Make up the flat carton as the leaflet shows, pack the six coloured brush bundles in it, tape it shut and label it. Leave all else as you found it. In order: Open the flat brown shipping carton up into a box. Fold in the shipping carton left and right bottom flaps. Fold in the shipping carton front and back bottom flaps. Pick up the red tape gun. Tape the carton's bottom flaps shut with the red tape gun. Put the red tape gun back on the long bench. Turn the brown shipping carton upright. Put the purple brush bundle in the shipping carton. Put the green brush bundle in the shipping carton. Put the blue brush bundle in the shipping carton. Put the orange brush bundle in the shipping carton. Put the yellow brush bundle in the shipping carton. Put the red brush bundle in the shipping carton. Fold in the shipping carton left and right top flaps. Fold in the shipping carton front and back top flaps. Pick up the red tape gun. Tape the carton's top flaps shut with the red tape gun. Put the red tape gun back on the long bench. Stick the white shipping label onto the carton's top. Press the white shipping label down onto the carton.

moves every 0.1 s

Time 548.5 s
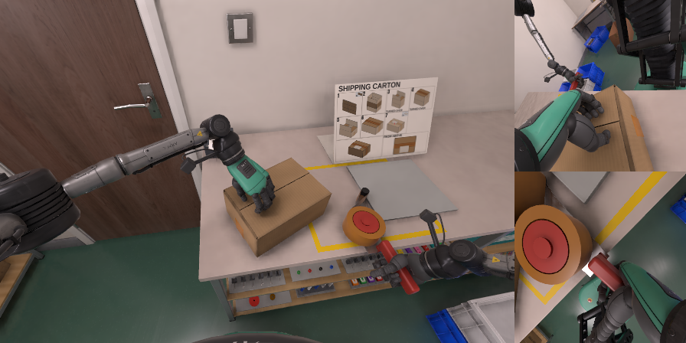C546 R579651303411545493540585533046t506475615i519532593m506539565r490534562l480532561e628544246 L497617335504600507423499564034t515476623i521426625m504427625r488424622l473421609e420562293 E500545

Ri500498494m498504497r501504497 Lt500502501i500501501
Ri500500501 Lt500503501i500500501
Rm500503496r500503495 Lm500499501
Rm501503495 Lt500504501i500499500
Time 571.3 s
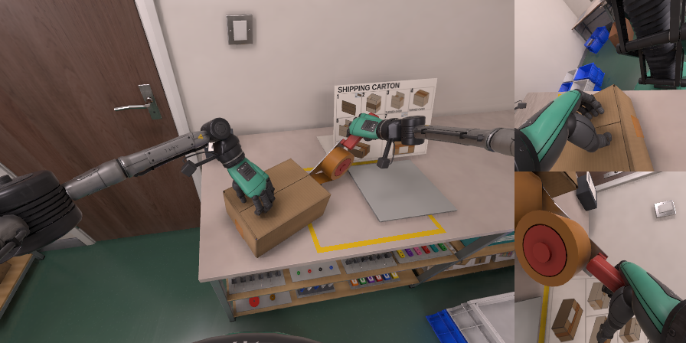C546 R588615404522577560414486550038t488487617i520541566m505540566r491535562l480533561e598540292 L497619334504600506423499564040t515480624i521427625m504424626r488424622l473421609e420563292 E500545

R494492497
R494492497
R494491498498500503500
R494491498
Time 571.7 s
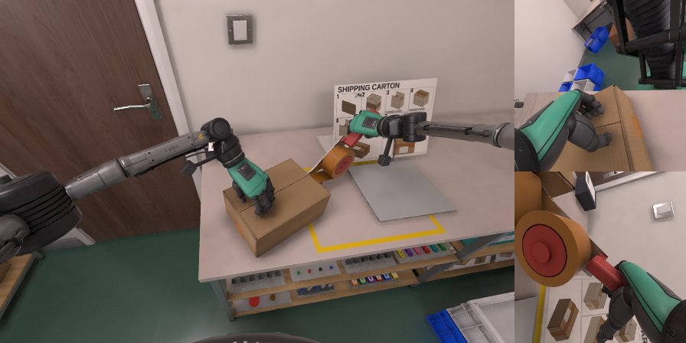C546 R588612404523576561414486549039t488486616i520540566m505540566r491535562l480533561e599537291 L497619334504600506423499564040t515480624i521427625m504424626r488424622l473421609e420563292 E500545

R494491497498500503500
R495490497
R495491497
R494491497497500503500
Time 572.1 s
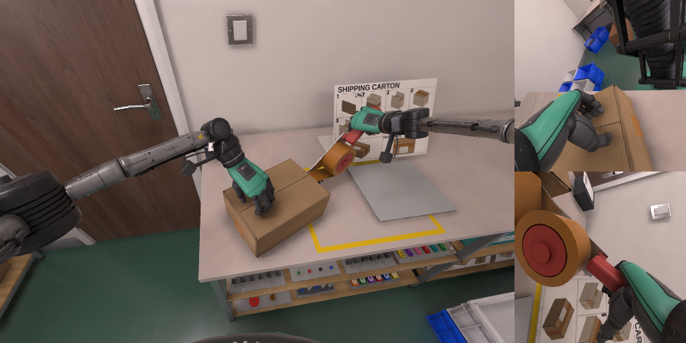C546 R587608404524575562414487549039t488486616i520540566m505540566r491535562l480533561e601534291 L497619334504600506423499564040t515480624i521427625m504424626r488424622l473421609e420563292 E500545

R494490498
R495490498498500503500
R495489497498500503500
R495490497
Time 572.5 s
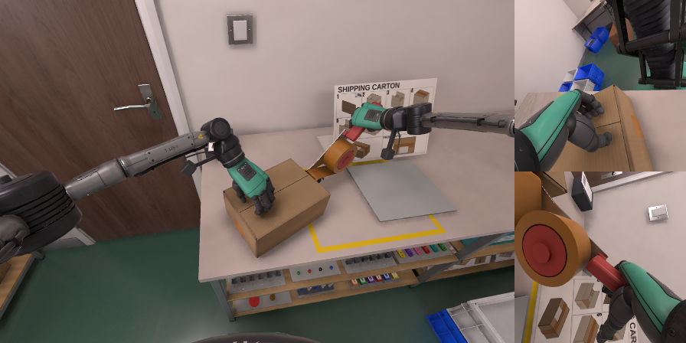C546 R587605404524575562414487549039t488486616i520540566m505540566r491535562l480533561e601532290 L497619334504600506423499564040t515480624i521427625m504424626r488424622l473421609e420563292 E500545

R495489498498500503500
hold
hold
hold
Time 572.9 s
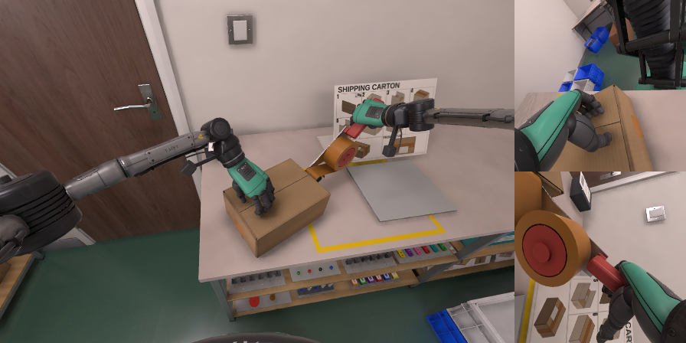C546 R587602404525574562414487549039t488486616i520540566m505540566r491535562l480533561e602530290 L497619334504600506423499564040t515480624i521427625m504424626r488424622l473421609e420563292 E500545

R495494498499500500500
R495488498501500498500
R495485498502500496500
R496485498502500496500
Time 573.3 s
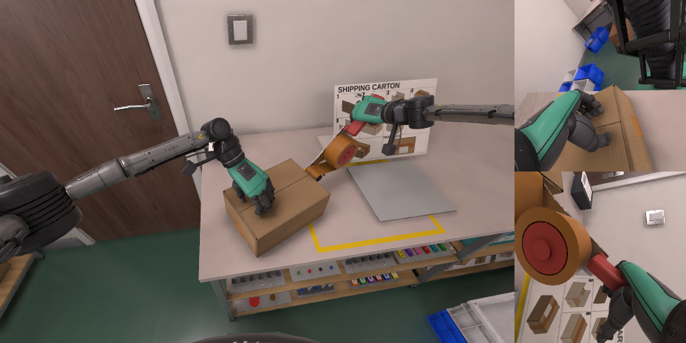C546 R586598404529570566413491548039t488486616i520540565m505540565r491535562l480533561e603527288 L497619335505600506423499564040t515480624i521427625m504424626r488424622l473421609e420563292 E500545

R496485498502500496500
R496484498502500496500
R494484496502500496500
R492484495502500496500
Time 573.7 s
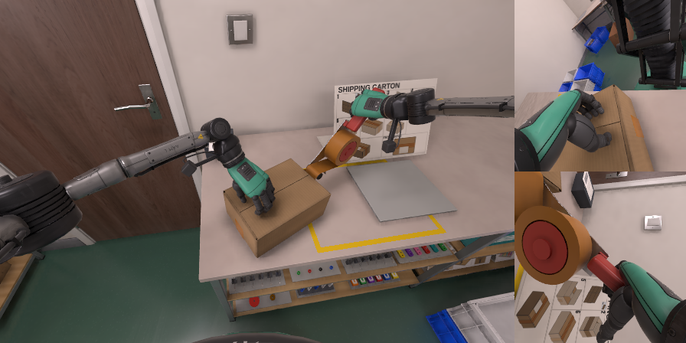C546 R585591403534564569412495548039t488486616i520540565m505540565r491535562l480533561e605523286 L497619334505600506423499564040t515480624i521427625m504424626r488424622l473421609e420563292 E500545

R490483494502500495500
R490483494503500495500
R490484493503500495500
R490485492503500494500
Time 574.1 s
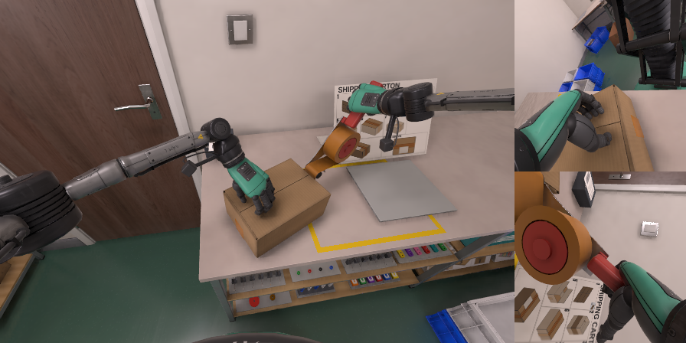C546 R581585400539557572412499548039t488486616i520540565m505540565r491535562l480533561e607517284 L497619335505600506423499564040t515480624i521427625m504424626r488424622l473421609e420563292 E500545

R488485493504500493500e504494494
R487485493504500493500
R487487492504500493500
R486485492504500493500e504499495
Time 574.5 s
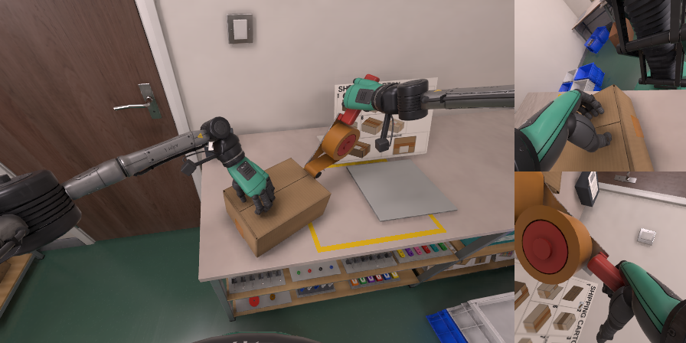C546 R576578397545546576412506548039t488486616i520540565m505540565r491535562l480533561e608515281 L497618334505600506423499564040t515480624i521427625m504424626r488424622l473421609e420563292 E500545

R486487491504500494500
R487488491504500494500
R487487492504500493500e504504497
R486489491504500493500
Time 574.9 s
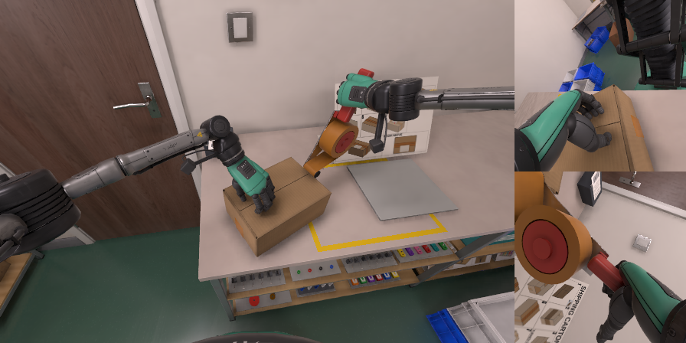C546 R571571393549536579414511549039t488486616i520540565m506540565r491535562l480533561e611516279 L497618334505600506423499564040t515480624i521427625m504424626r488424622l473421609e419562292 E500545

R487491491504500493500e504508498
R486489492504500493500
R486491491504500493500
R484490491504500493500
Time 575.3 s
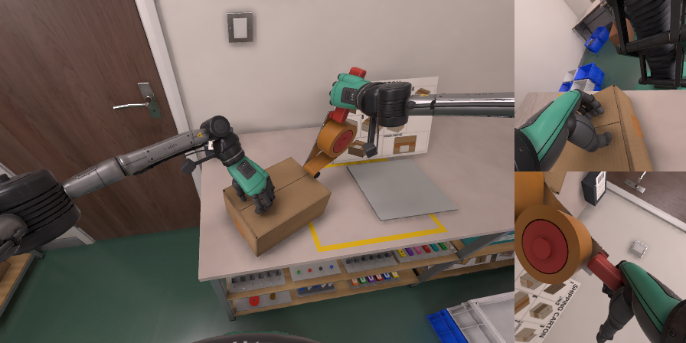C546 R565567389552525581415517550039t488486616i520540565m506540565r491535562l480533561e611518279 L497618334505600506423499564040t515480624i521427625m504424626r488424622l473421609e419562292 E500545

R484492491504500493500
R485492492504500493500
R485494491504500493500
R484494491504500493500
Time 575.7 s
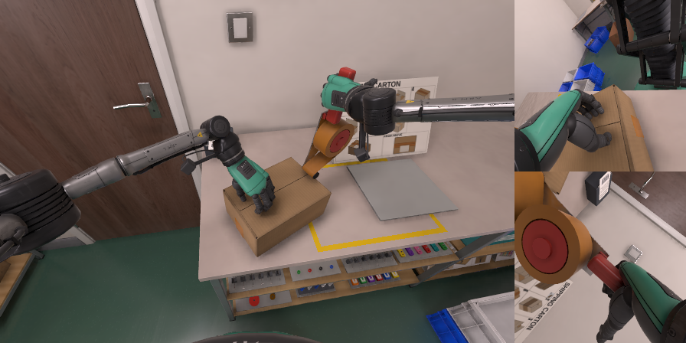C546 R559564385555514583417523551039t488486616i520540565m506540565r491535562l480533561e610517281 L497618334505600506423499564040t515480624i521427625m504424626r488424622l473421609e420562292 E500545

R484494491505500493500e496507506
R486494491504500493500e498511505
R492497494502500495500
R497498498
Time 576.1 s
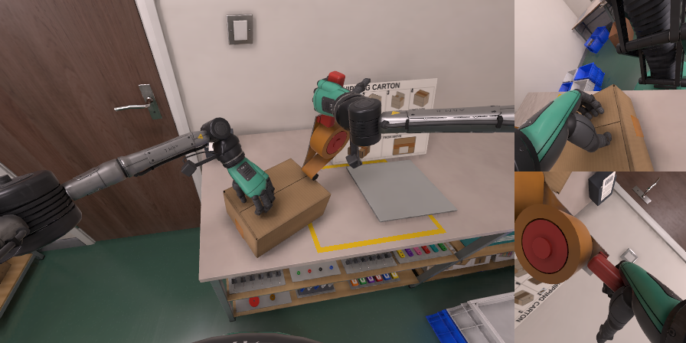C546 R554563382555504583419527553039t488486616i520540565m506540565r491535562l480533561e609521282 L497619335505600507423499564040t515480624i521427625m504424626r488424622l473421609e420563292 E500545

hold
hold
R499499501501499500500
R498499500501498499500
R499500500501498499500
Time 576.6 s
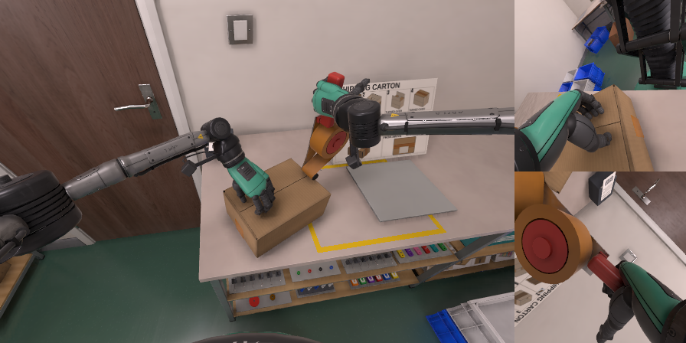C546 R554563382554503584419526552039t488486616i520540565m506540565r491535562l480533561e609521282 L497619334505600506423499564040t515480624i521427625m504424626r488424622l473421609e420563292 E500545

R499501500
R500502501
R499502501
R499503501
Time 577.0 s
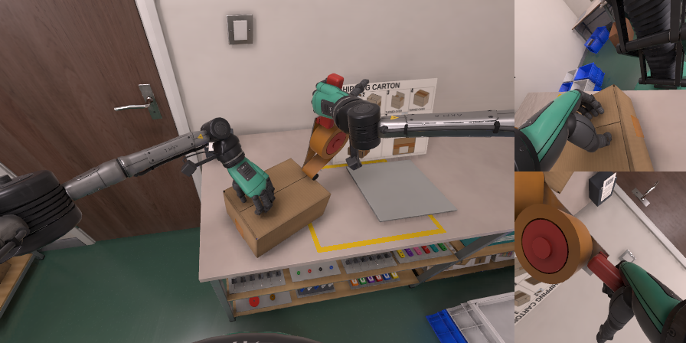C546 R554563383554502584418526551039t488486616i520540565m506540565r491535562l480533561e609522283 L497619335505600506423499564040t515480624i521427625m504424626r488424622l473421609e420563293 E500545

R499504500
hold
hold
R497504498
R493504497
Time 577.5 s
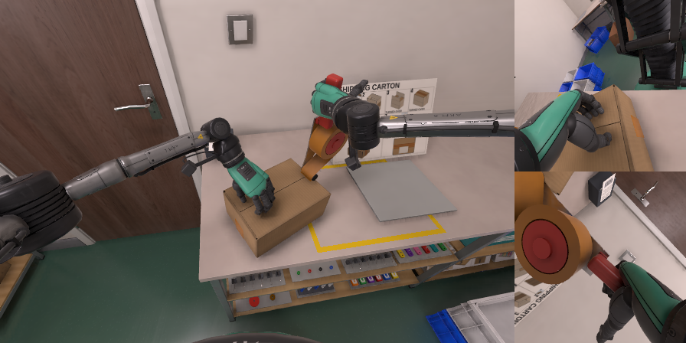C546 R553563382554503584418526551039t488486616i520540565m505540565r491535562l480533561e609522283 L497619335505600507423499564040t515480624i521427625m504424626r488424622l473421609e420563293 E500545

R491504495
R490504495
R491504495
R491504495
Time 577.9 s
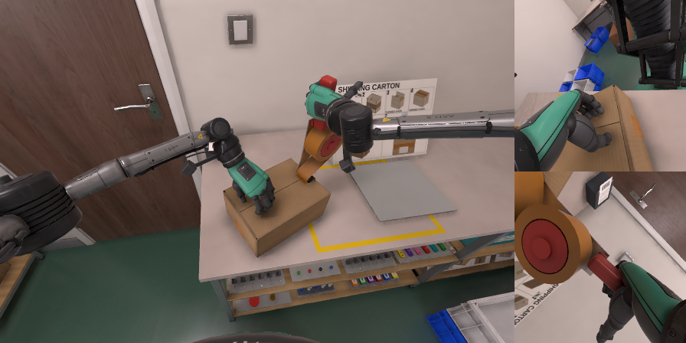C546 R549563380554503584418526551039t488486616i520540565m505540565r491535562l480533561e608522284 L497619335505600507423499564040t515480624i521427625m504424626r488424622l473421609e420563293 E500545

R490504493
R489504492
R488504492
R488504492501500499500
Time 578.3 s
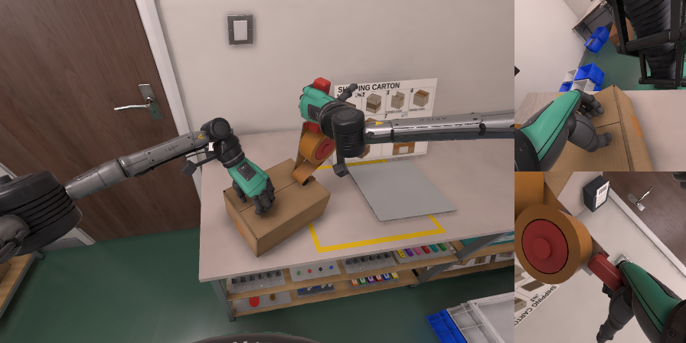C546 R545564377553503584418526551039t488486616i520540565m505540565r491535562l480533561e606522286 L497619335505600507423499564040t515480624i521427625m504424626r488424622l473421609e420563293 E500545

R488503492
R489503492e492499506
R489504493
R488504493
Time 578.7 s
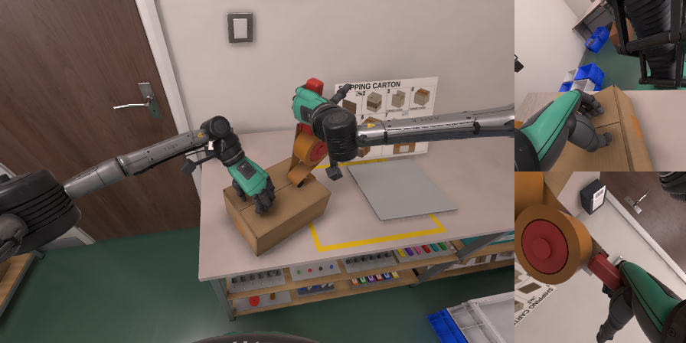C546 R540562374553502585418526551039t488486616i520540565m505540565r491535562l480533561e604520287 L497618335505600507423499564040t515481624i520427625m504424626r488424622l473421609e420562293 E500545

R488504493500500499500
R488503493
R488503492
R488503492501500498500
